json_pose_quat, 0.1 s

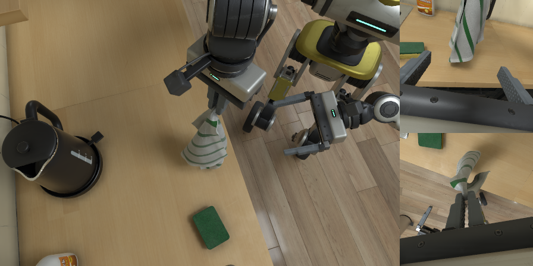R 536 -214 1256, 10 0 -99, -20 -98 -2, 7. L 443 -79 1102, 55 -78 -31, -82 -58 0, 110. Camera 743 -134 1706, -30 -17 -94, -48 88 0
{"right": {"position": [0.536, -0.214, 1.256], "rotation": [0.004, -0.993, 0.102, -0.051], "gripper": 0.007}, "left": {"position": [0.443, -0.079, 1.102], "rotation": [0.271, 0.717, -0.372, 0.523], "gripper": 0.110}}

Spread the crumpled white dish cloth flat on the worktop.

{"right": {"gripper": 0.005}}
